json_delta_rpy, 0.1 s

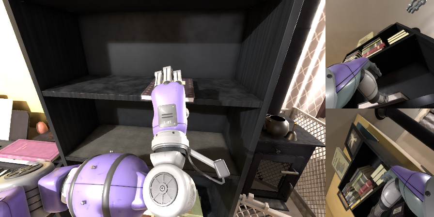R 395 -208 1508, 14 99 0, 92 -13 37, 96, tips 15 -12 123, 21 106 124, 4 106 125, -13 107 122. L 513 25 1278, 100 -2 -5, -5 -21 -98, 54, tips 15 -12 124, 21 -81 125, 4 -81 125, -12 -82 122. Camera 160 12 1390, 90 13 -42, 14 -99 0

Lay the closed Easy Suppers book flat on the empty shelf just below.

{"right": {"position": {"x": 0.0, "y": -0.1, "z": 0.0}}, "left": {"position": {"x": -3.6, "y": 12.9, "z": -7.0}, "rotation": {"roll": 2.5, "pitch": -3.0, "yaw": 0.6}, "grip": 0.56}}
